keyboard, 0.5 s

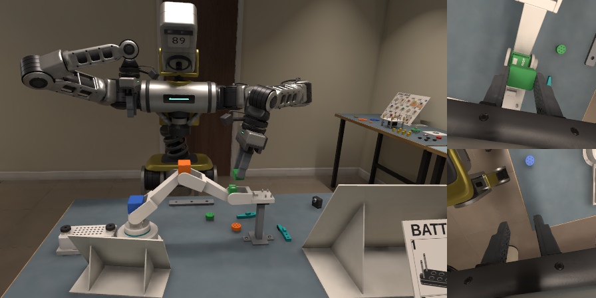R -310 187 1027, 0 100 0, 8 0 -100, 35. L 55 293 782, -25 97 -4, -17 -1 99, 35. Base. Camera 513, 1 28 96, 100 -4 0

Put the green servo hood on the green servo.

L> a11 f15 s4 e1 x10
